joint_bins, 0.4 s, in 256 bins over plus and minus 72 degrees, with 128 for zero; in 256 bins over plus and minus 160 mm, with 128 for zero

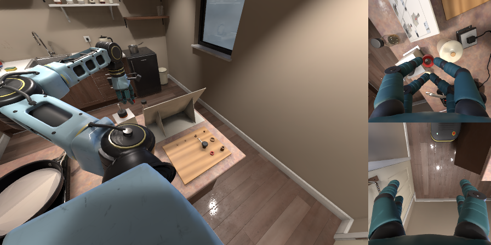R joints -31 147 32 94 -44 76 120, 485 -240 1285, 0 0 -100, 0 100 0, 112, tips 19 -66 131, 19 66 131, -19 66 131, -19 -66 131. L joints 75 134 -75 95 101 -94 30, 131 657 1222, 0 -1 -100, -39 -92 1, 19, tips 19 14 131, 19 -20 132, -19 -6 130, -19 6 130. Torso joints 879. Base. Head 58 45. Camera 95 71 1582, 38 60 -71, 85 -53 0

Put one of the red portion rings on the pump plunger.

128 128 128 128 128 128 128 255 128 128 128 128 128 128 128 128 128 128 128 128 126 119 124 98 127 130 123 8 128 128 128 128 128 128 128 128 128 128 128 128 128 128 128 128 128 128
